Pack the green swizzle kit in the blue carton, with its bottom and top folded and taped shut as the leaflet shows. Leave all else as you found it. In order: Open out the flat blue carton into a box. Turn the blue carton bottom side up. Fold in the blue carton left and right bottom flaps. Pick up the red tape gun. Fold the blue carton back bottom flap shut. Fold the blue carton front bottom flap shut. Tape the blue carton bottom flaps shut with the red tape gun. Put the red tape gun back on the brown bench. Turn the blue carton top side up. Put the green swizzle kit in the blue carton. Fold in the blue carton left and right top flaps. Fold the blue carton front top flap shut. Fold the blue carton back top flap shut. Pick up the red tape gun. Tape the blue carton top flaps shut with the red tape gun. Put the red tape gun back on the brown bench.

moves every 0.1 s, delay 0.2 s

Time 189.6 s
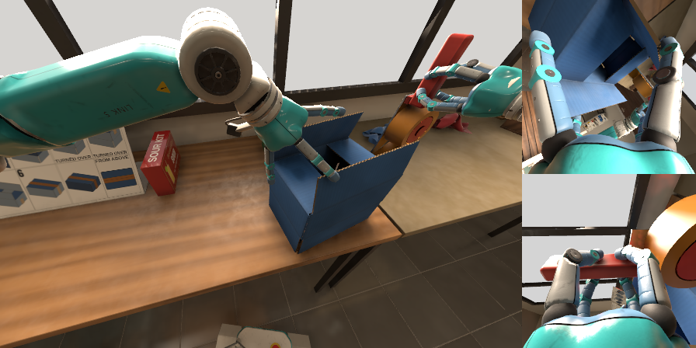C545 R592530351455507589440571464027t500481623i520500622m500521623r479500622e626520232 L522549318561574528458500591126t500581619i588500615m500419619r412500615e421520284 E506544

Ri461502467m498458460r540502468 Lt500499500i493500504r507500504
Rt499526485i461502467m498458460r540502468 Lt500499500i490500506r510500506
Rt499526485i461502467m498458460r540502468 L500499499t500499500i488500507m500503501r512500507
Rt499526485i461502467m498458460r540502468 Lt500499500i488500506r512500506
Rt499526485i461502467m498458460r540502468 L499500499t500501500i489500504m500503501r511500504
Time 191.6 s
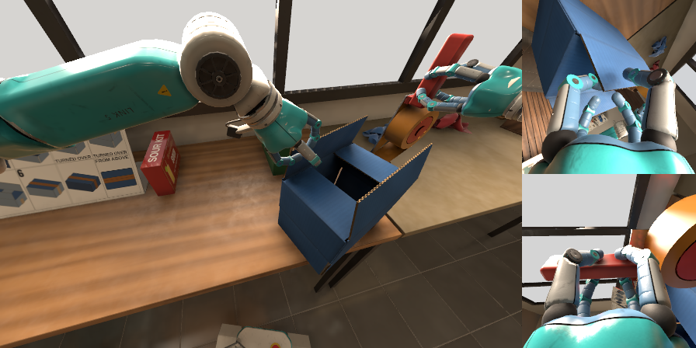C545 R592530351455507589440571464027t500481623i520500622m500521623r479500622e626520232 L522550318561574528458500591048t500534622i515500617m500472621r485500617e421521283 E506544

Rt499526485i461502467m498458460r540503468
Rt499526485i461502467m498458460r540503468 Li506500499
Rt499526485i461502467m498458460r540503468
Rt499526485i461502467m498458460r540503468
Rt499526485i461502467m498458460r540503468
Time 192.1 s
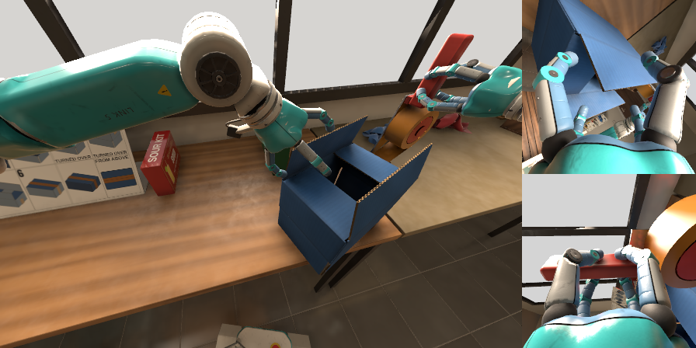C545 R592530351455507589440571464027t500481623i520500622m500521623r479500622e626520232 L522550318561574528458500591108t500561623i560500623m500439623r439500623e421521283 E506544

Rt499526485i461503467m498458460r540503468 Lt500501500i502500500m500498500r499500500
Rt499526485i461503467m498458460r540503468 Lt500505501i505500501m500495501r495500501
Rt499526485i461503467m498458460r540503468 Lt500508500i509500500m500491500r491500500
Rt499526485i461503467m498458460r540503468 Lt500509500i509500500m500491500r491500500
Rt499526485i461503467m498458460r540503468 Li506500499r494500499
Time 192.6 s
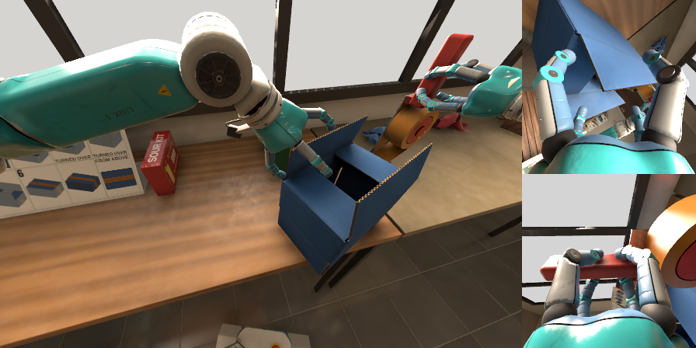C545 R592530351455507589440571464027t500481623i520500622m500521623r479500622e626520232 L522550318561574528458500591113t500563623i563500624m500437623r437500624e421521283 E506544

Rt499526485i461503467m498458460r540503468 Lt500503500m500497500
Rt499526485i461503467m498458460r540503468 Lt500501500i501500500
Rt499526485i461503467m498458460r540503468
Rt499526485i461503467m498458460r540503468 L500497499t500498500i497500500m500503500r503500500
Rt499526485i461503467m498458460r540503468 L500489499t500488500i488500500m500511500r511500500
